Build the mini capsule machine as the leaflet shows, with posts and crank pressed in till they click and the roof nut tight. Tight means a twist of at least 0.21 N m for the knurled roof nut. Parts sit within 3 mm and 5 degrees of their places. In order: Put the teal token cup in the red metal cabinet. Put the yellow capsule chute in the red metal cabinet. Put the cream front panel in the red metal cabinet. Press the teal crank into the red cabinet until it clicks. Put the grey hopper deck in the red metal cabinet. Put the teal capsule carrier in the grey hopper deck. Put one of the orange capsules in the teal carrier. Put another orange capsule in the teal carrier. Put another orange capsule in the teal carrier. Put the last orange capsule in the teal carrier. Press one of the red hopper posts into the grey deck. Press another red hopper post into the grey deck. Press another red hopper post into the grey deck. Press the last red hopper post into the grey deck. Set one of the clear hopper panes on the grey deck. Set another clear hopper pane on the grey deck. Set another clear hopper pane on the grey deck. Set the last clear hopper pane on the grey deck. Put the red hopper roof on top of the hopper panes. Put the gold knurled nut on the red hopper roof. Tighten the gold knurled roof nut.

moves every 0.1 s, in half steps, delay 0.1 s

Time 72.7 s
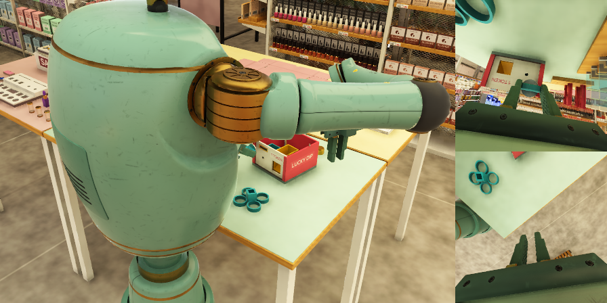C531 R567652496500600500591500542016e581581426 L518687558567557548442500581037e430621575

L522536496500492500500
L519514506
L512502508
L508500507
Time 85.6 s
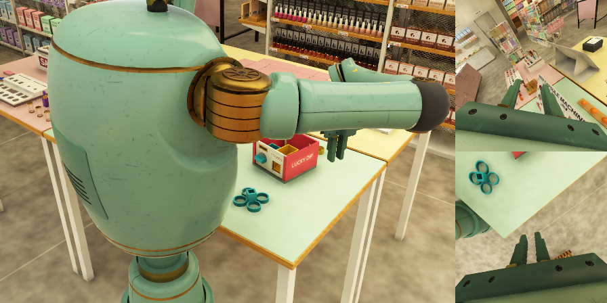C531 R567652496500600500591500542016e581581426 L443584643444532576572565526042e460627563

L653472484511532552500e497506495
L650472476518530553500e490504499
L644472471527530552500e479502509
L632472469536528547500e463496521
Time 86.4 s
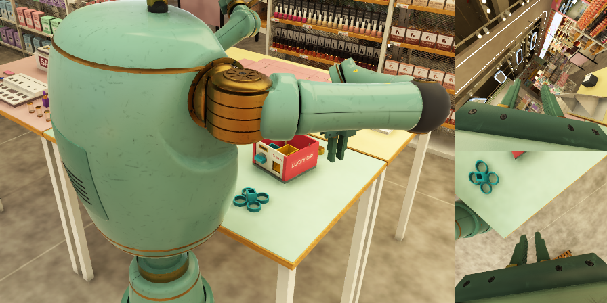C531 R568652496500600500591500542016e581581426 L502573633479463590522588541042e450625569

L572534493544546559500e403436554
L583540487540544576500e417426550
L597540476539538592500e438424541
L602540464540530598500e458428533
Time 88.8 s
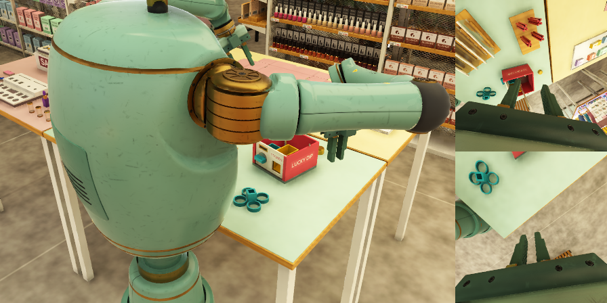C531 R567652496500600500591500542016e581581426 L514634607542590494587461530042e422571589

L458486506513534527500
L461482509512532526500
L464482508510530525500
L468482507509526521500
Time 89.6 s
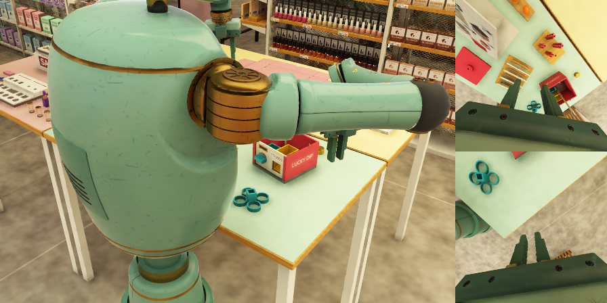C531 R567652496500600500591500542016e581581426 L498628610506600498598493483042e426564589

L489490504502510507500
L493494502502506504500
L496496502
hold
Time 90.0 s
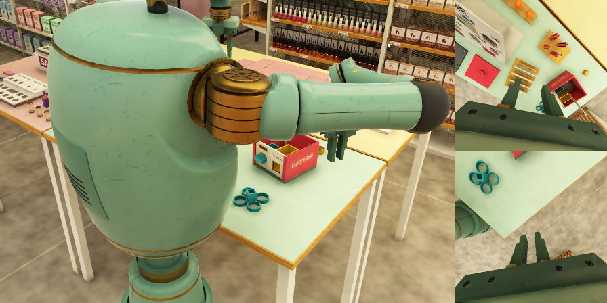C531 R567652496500600500591500542016e581581426 L495626612500600500597500476042e426562589

L498498499500500500500
hold
hold
R499498483 L500500500
R499498465
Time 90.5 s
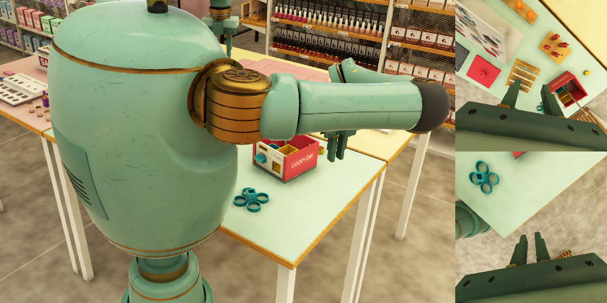C531 R567652496500600500591500542016e581581426 L495626612500600500597500476042e426562589

R498500432
R497502405 L500498497
R497500397
R497500402
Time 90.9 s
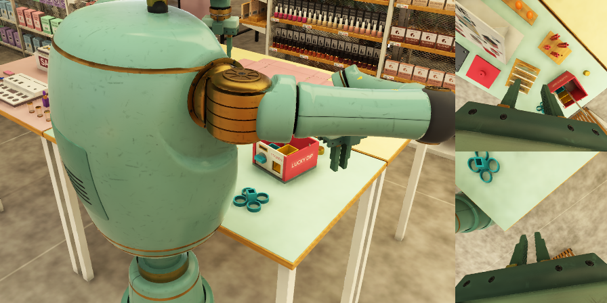C531 R567652482501600500591499542016e582580413 L495626612500600500597500476042e426562589

R499500428
R498500456499500502500
R499500480
hold
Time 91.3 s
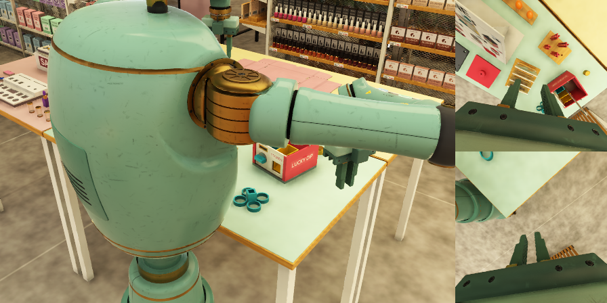C531 R567652466500600501591499542016e580580397 L495626611500600500597500476042e426562589

hold
hold
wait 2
B499504499
B498511496
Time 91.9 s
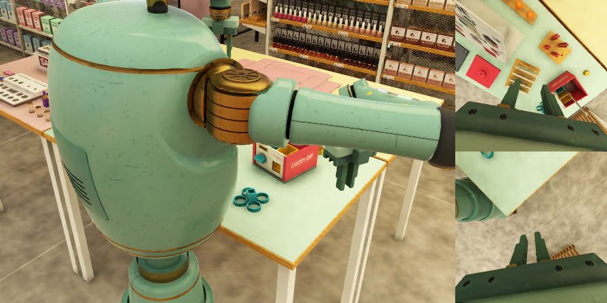C531 R567652466500600500591500542016e580580397 L495626612500600500597500476042e426562589

R497498500 B498520492
B497527489
B495534486
B495539484
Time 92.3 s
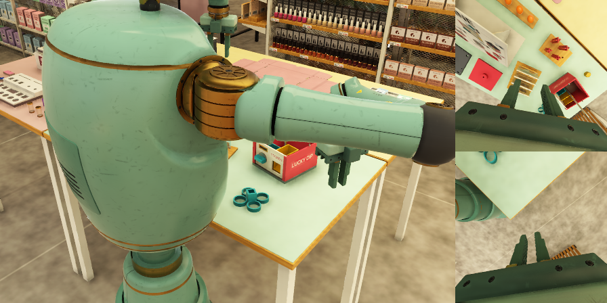C531 R562652469500600500592500540016e573580400 L493626616500600500596500474042e424562595

B494544482
B494547481
B494549480
B494548481
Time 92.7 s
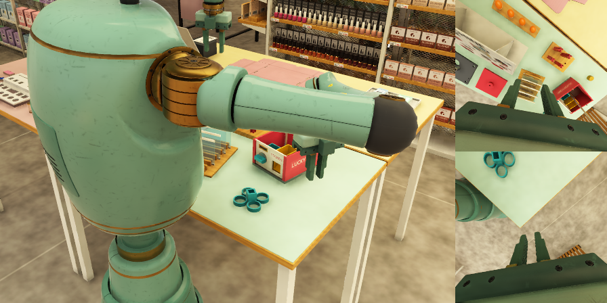C531 R549652477500600500594500535016e557580407 L488626628500600500595500469042e418562610

B494546481
B494544482
B495539484
B496533487
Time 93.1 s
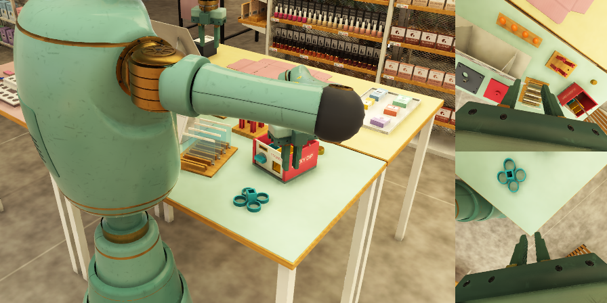C531 R536652487500600500596500529016e541580417 L484626641500600500593500463042e413562627

B496527489
B497519492
B499511496
hold
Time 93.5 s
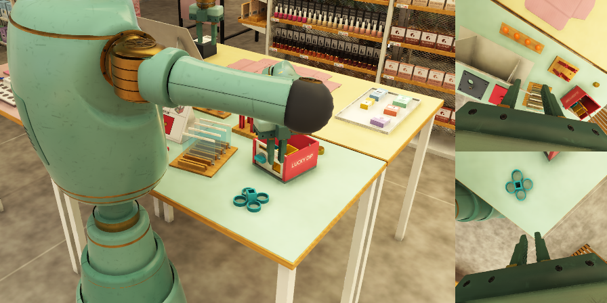C531 R529652493500600500597500526016e531580423 L482626649500600500592500460042e411562638

hold
hold
hold
hold
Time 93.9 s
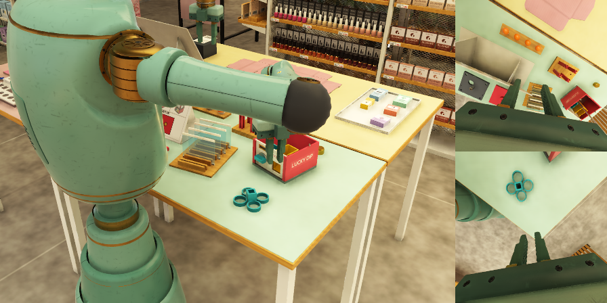C531 R529652494500600500597500526016e530580423 L482626650500600500592500460042e411562638

hold
hold
hold
Le500514503
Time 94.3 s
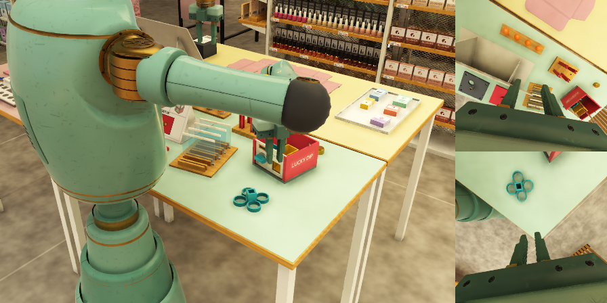C531 R529652494500600500597500526016e530580423 L482626650500600500592500460042e411562638

Le498530506
Re500500500 Le496534505
Le499532502
Le500536503
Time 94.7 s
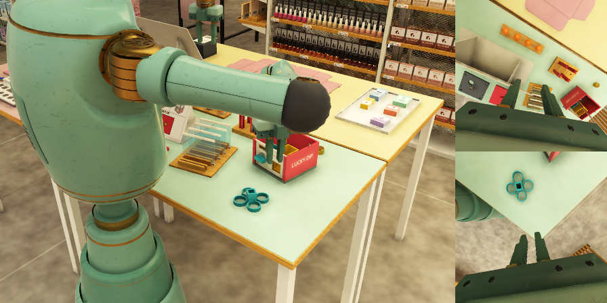C531 R529652494500600500597500526016e530580423 L482626650500600500592500460042e410567639

Le499536502
Le502534501
Le503530500
Le501534498
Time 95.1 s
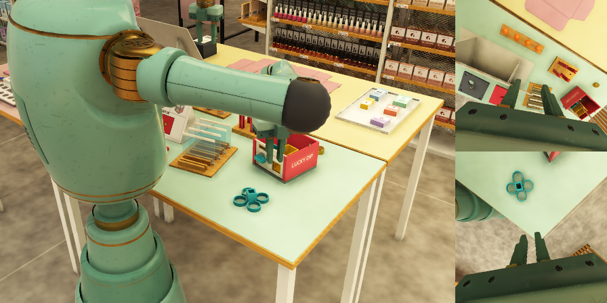C531 R529652494500600500597500526016e531580423 L482625650500600500592500460042e410575639

Le504530498
hold
hold
hold
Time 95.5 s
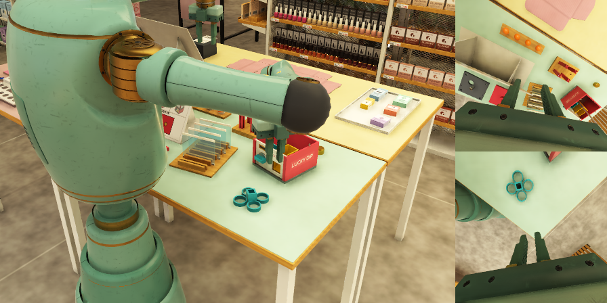C531 R529652494500600500597500526016e531580423 L482626650500600500592500460042e411580639

hold
L487500494499508502500
L469504487495518503500
L438512473489534506500
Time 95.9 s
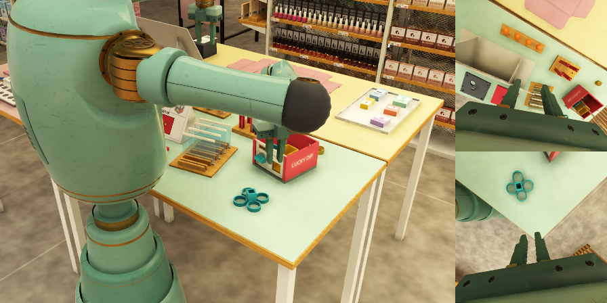C531 R529652494500600500597500526016e531580423 L480626649499600499590500456042e410580639

L414518462487550510500
L396520458484558513500
L392522457483560517500
L393524458484560518500
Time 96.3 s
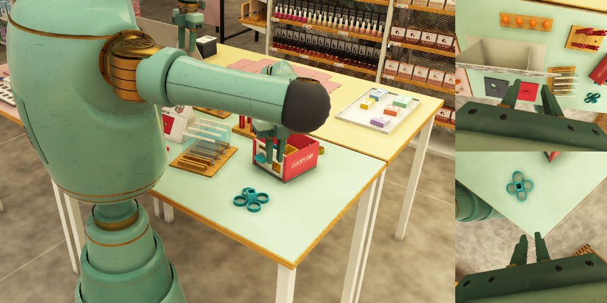C531 R529652494500600500597500526016e530580423 L462630641490599492568501427042e397580639

L395528460489560519500
L396536461490558521500
L399544463492556522500
L405554466494554519500
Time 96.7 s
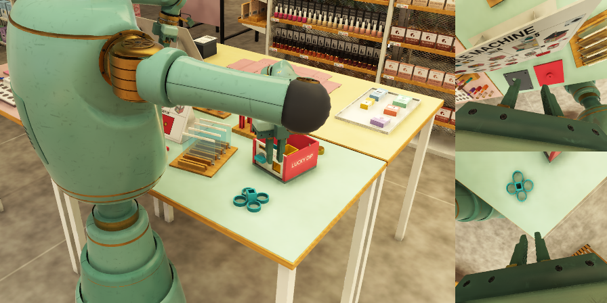C531 R529652494500600500597500526016e530580423 L439637632472596493530501405042e383579637

L410562470497552519500
L416568472497548519500
L420572473498544517500
L424576474503542515500
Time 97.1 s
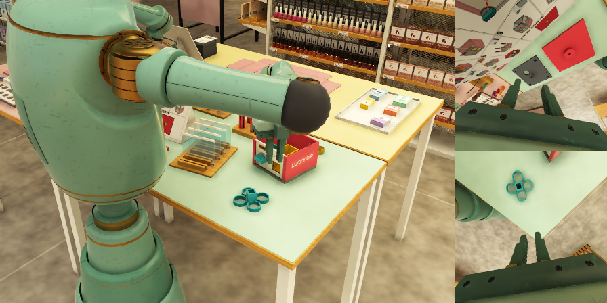C531 R529652494500600500597500526016e531580423 L421651626458591504492500400042e376578634

L427576474504542514500
L430576477504542514500
L432574478505542512500
L429576478508542512500
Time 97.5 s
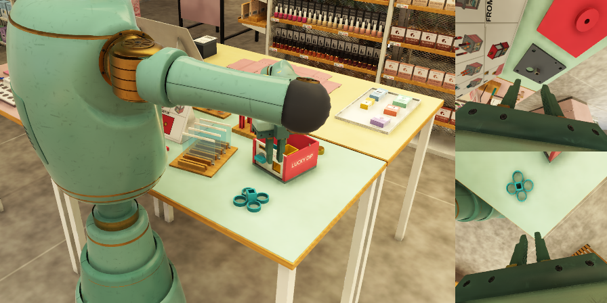C531 R529652494500600500597500526016e531580423 L405668621452585521461500408042e375581634

L433574479508540512500
L439570485508536509500
L446564493505530507500
L463546500503518503500
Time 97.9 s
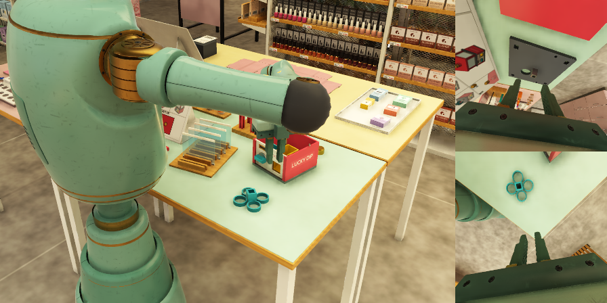C531 R529652494500600500597500526016e531580423 L390685617454580539436500423042e378591633

L482526506
L492514506500500500500
L495508503
hold
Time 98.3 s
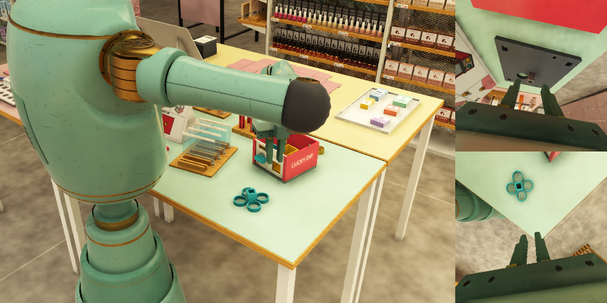C531 R529652494500600500597500526016e531580423 L386690618455579542432501426042e378595633

hold
hold
L493510508e504500501
L484522515e507502501
L477532520
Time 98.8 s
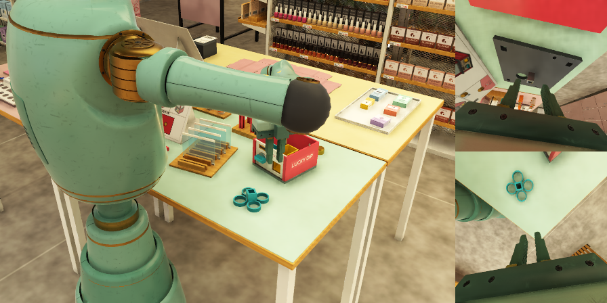C531 R529652494500600500597500526016e531580423 L385691618455579542433500426042e378595633

L475536520
L477530517
L487522512
L493512508
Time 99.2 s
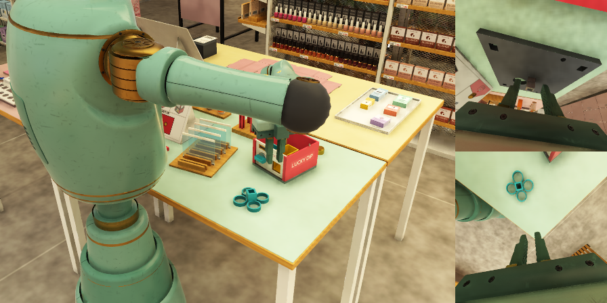C531 R529652494500600500597500526016e530580423 L381699623455579542432500426042e379596633

hold
hold
L500500497500500500460
L500500497500500500460
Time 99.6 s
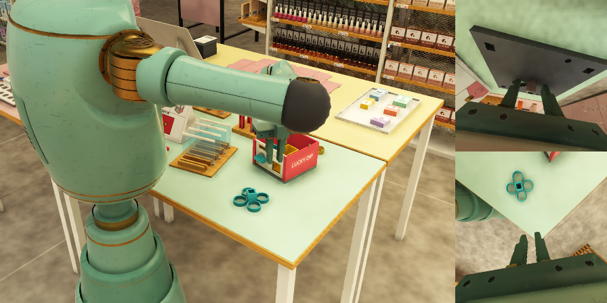C531 R529652494500600500597500526016e530580423 L380700624455579542432500426042e379597632

L500498500500500500460
L500498500
hold
L500488500
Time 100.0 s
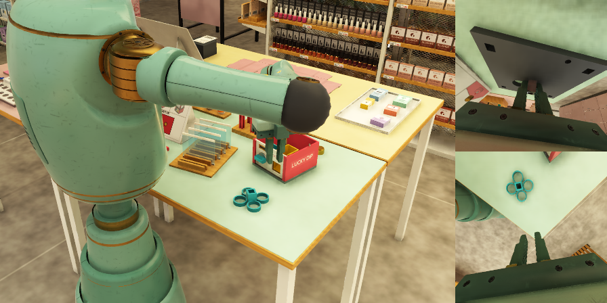C531 R529652494500600500597500526016e530580423 L380700624455579542432500426016e379597632

L498478499
L498474499
L500474500
L500484500
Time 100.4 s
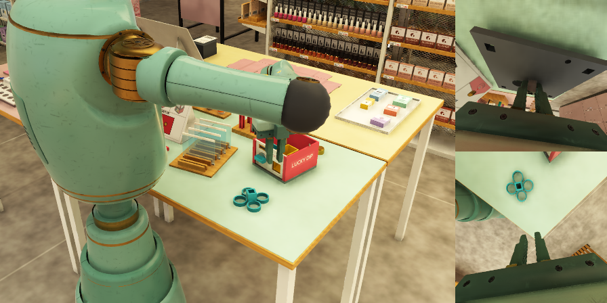C531 R529652494500600500597500526016e530580423 L380696623455579542432500426016e378594633

hold
hold
L500498500
L501496498
L508490497500496500500
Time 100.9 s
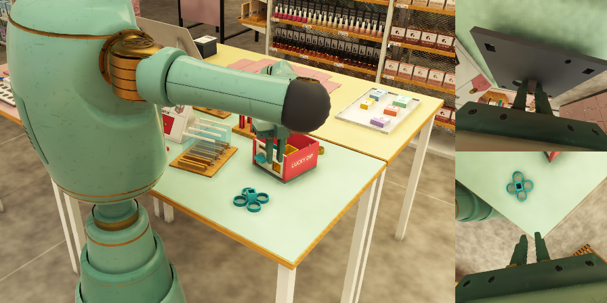C531 R529652494500600500597500526016e530580423 L380695623455579542432500426016e377593633

L519482493500490500500
L543468484500476500500
L566456475502464501500
L579448470502458501500
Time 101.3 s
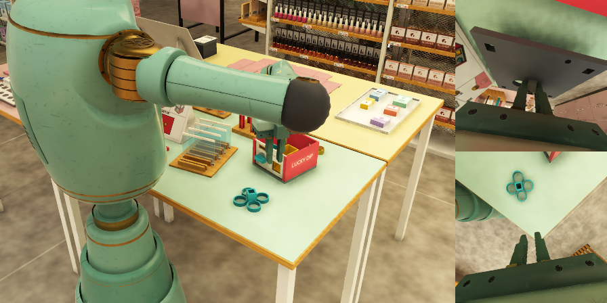C531 R529652494500600500597500526016e530580423 L385691622451579537440500420016e378592633

L581446467500454500500
L582444463500454500500
L586444461500454500500
L587446464502454501500
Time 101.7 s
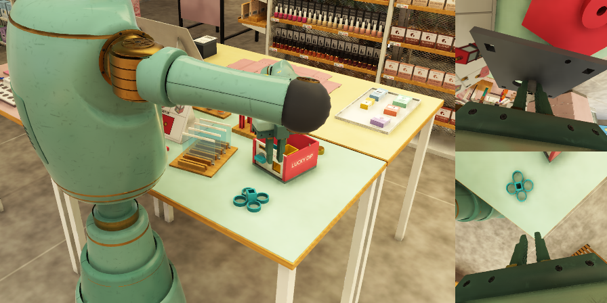C531 R529652494500600500597500526016e531580423 L402679615442579519469500405016e384593635

L588446465502452501500
L588446465500452500500
L589444464500454500500
L589444464500454500500
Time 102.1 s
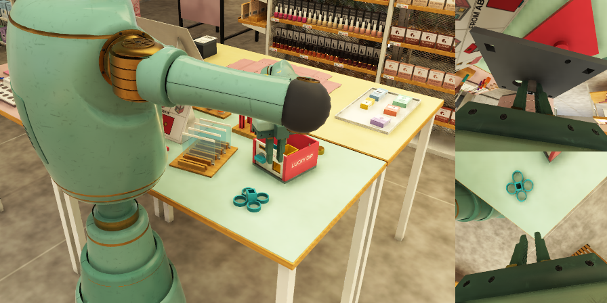C531 R529652494500600500597500526016e531580423 L421668607439579498504501400016e395594637

L588446465500454500500
L591446465500452500500
L588446465500452500500
L592448463498452499500e551480499
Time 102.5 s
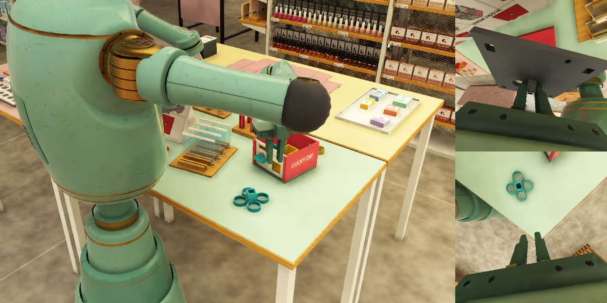C531 R529652494500600500597500526016e531580423 L441656600443579477539501408016e407592638

L595456463498452499500
L601460466500450500500
L602464467500448500500
L604472465501448498500
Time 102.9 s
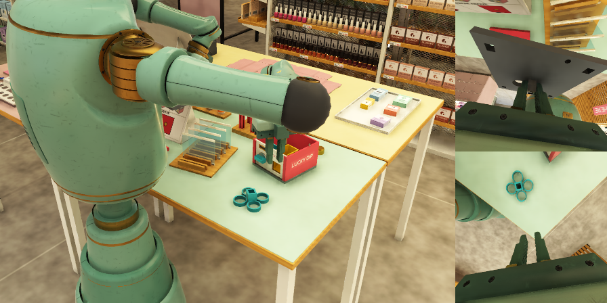C531 R529652494500600500597500526016e530579423 L462646592455579457570501428016e419588637

L606478462500446497500
L607484465500446497500
L608488466501446498500
L608490466501446498500
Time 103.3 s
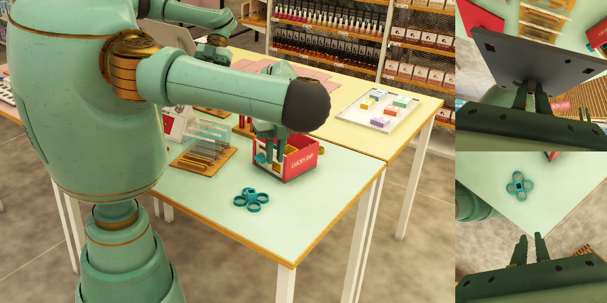C531 R529652494500600500597500526016e530579423 L485641584476579443592501461016e429588635

L610490468500446497500
L608488469500444497500e543498481
L607488471501444498500e544492480
L609488472501446498500e548492475
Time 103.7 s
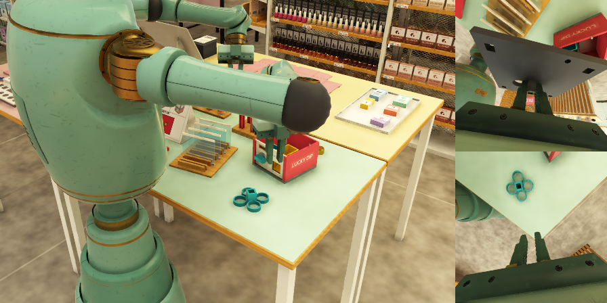C531 R529652494500600500597500526016e530580423 L509638577500579438600501501016e439589630

L610488471501446498500e550492469
L610486471501446498500e550488467
L604488474500448497500e553486463
L588500478501454496500
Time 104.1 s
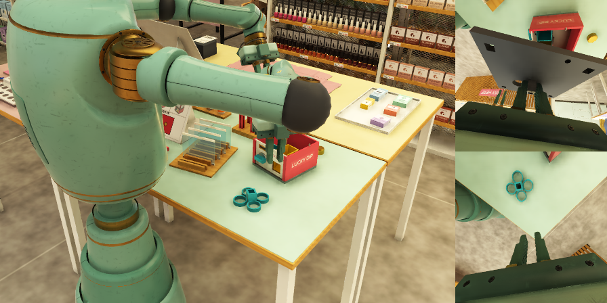C531 R529652494500600500597500526016e530579423 L533636571524579444591502541016e451587623

L567508484503464497500
L536516492501480498500
L514518499
L502516501
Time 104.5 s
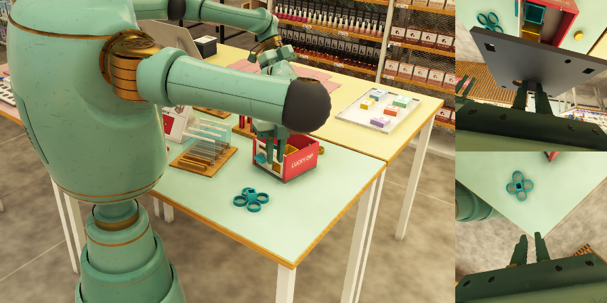C531 R529652494500600500597500526016e531580423 L547637567538579452578501563016e458586617

L499510502
hold
hold
hold
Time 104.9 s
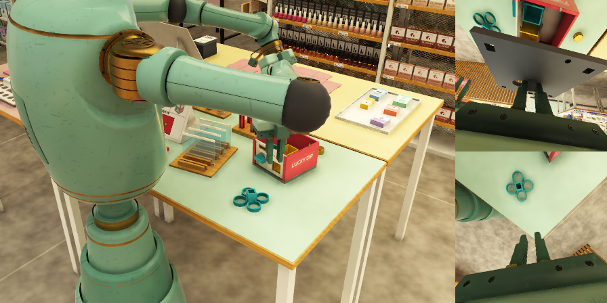C531 R529652494500600500597500526016e530580423 L548639567539579452577500563016e459587616

L497502500
L494506500500498500500
L494510500
L496510502
